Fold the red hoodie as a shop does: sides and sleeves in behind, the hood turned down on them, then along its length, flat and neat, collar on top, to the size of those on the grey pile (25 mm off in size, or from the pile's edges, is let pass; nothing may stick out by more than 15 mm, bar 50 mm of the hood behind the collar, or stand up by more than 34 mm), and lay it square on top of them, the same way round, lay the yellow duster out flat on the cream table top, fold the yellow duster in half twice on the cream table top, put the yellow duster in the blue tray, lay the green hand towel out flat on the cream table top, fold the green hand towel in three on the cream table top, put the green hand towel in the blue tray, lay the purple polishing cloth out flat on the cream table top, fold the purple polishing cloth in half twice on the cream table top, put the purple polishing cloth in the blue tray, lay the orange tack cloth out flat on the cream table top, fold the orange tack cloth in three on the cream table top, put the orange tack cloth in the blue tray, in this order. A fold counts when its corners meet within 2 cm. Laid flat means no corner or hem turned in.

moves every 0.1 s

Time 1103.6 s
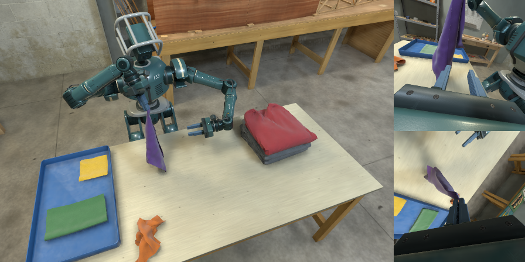C544 R445673461534589468587458475002e363664471 L488725480402514485484498599038e552710562

L476498502506488502500
L477498501506488502500
L476498501506488503500
L476498502506488503500
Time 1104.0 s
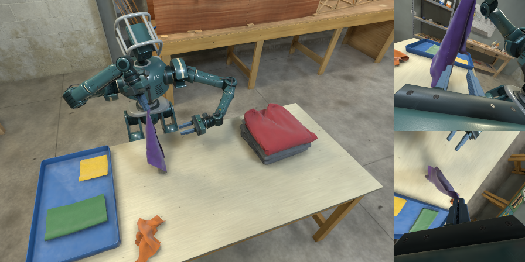C544 R445673461534589468587457475002e363664471 L477725480406512469467488594036e553710568

L477498502506488502500
L477498502506488502500
L478498501506489503500
L478498501506489503500
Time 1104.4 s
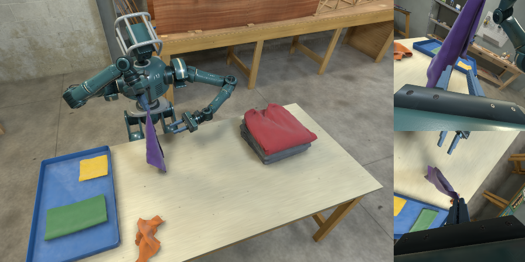C544 R445673461534589468587457475002e363664471 L468724481412512455453480586036e553709571

L477498501506488502500
R500500500 L477498501506488502500
L477498501506488503500
L479499501505489503500
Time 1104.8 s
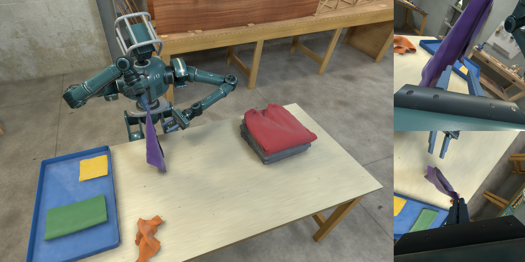C544 R445673461534589468587457475002e363664471 L456723481422514439439469572036e553705566

L489500501503493501500
hold
L500500500
hold
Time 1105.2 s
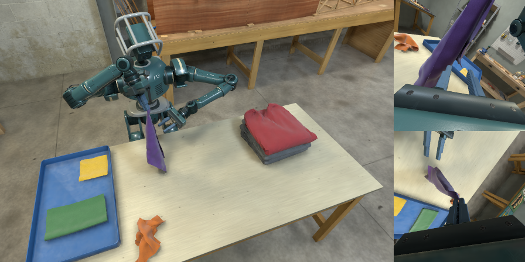C544 R445673461534589468587457475002e363664471 L453723481425515435434466568036e553702562

hold
L495500496500501500496
L491501493
L489501491
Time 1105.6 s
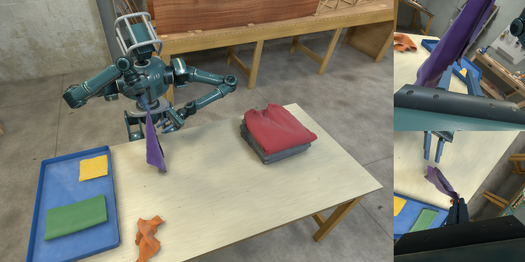C544 R445673461534589468587457475002e363664471 L451723479425515436435466568032e552702559

L489501491
L488501492
L489501492
L489500491
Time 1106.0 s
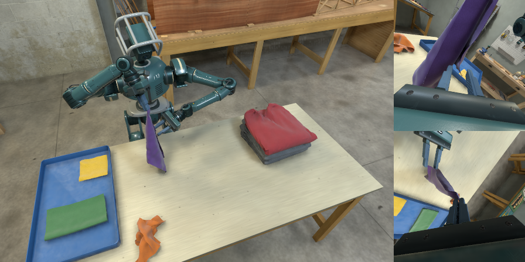C544 R445673461534589468587457475002e363664471 L446724475425515436435466568032e550702551

L489500491
hold
L498501499
hold
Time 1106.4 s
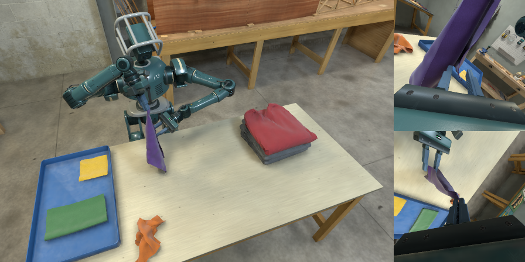C544 R445673461534589468587457475002e363664471 L443724474425515436435466568032e548702547

L500500500500499500483
hold
hold
hold
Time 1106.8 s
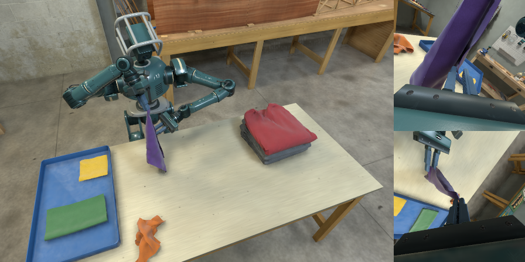C544 R445673461534589468587457475002e363664471 L443724473425515435434466568015e548701547

hold
hold
L500500500500501500485
hold
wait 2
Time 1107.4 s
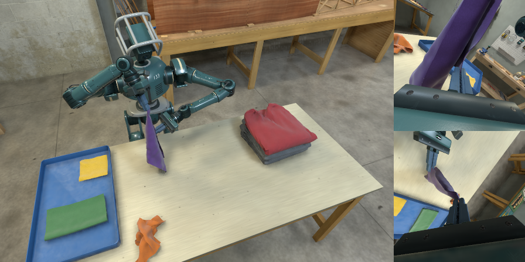C544 R445673461534589468587457475002e363664471 L443724474425515436435466568002e548702547

hold
hold
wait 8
R500501499501501499500 L507498501498504498500
R499502499502502499500 L515495502496508496500
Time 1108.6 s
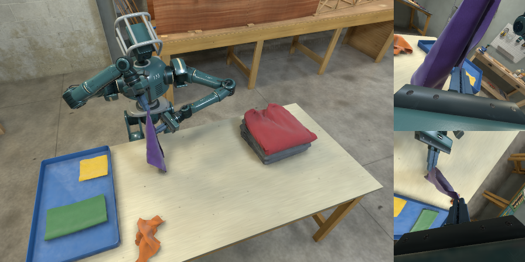C544 R445673460535589469586457473002e362664471 L446723474423515438437469571002e548701548

R499503499502503499500 L518495502495510496500
R499503498502503499500 L517496502495510496500
R499503497502503498500 L517495501495510495500
R499503498502502498500 L517494501495510495500
